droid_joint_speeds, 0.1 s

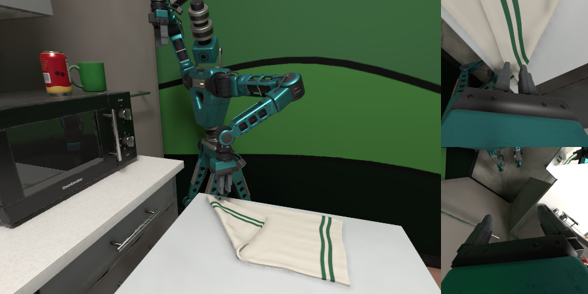R joints 161 1 -110 67 -19 107 -116, 281 34 1362, 0 0 -100, 0 100 0, 94. L joints 80 113 -116 123 -107 59 104, 194 471 825, 0 -1 -100, 100 2 0, 21. Torso joints 214. Camera 573 1191 1259, -43 -85 -31, -89 45 0

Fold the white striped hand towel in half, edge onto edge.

[0.00, -0.03, 0.01, -0.09, 0.00, 0.07, -0.01, 0.00, 0.19, 0.46, 0.00, -0.33, 0.24, 0.13, -0.08, 0.78, -0.019]
